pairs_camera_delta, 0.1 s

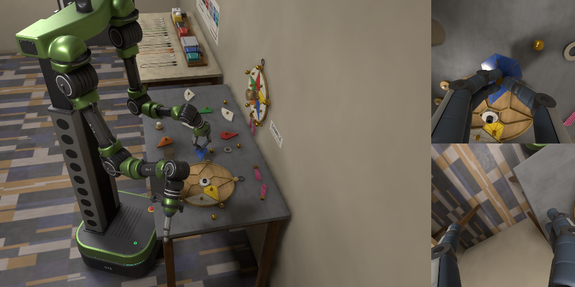R -167 312 1389, -4 76 64, 23 -62 75, 126, tips 0 -75 146, 12 74 147, -12 74 147. L -73 18 1860, -4 76 65, 96 -14 22, 1, tips 0 7 144, 12 -10 146, -12 -11 146. Base. Camera 2110, 4 -77 -64

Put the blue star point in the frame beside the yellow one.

R: position x=+0 y=+0 z=+0 thumb thumb_x=+0 thumb_y=+0 thumb_z=+0 index index_x=+0 index_y=+0 index_z=+0 middle middle_x=+0 middle_y=+0 middle_z=+0 | L: position x=-3 y=+40 z=-50 rotation rx=-0.9 ry=+9.4 rz=+8.3 grip=-1 thumb thumb_x=+0 thumb_y=-11 thumb_z=-5 index index_x=+0 index_y=+9 index_z=-4 middle middle_x=+0 middle_y=+10 middle_z=-4 | base forward=+0 left=+0 turn_left=+0.0
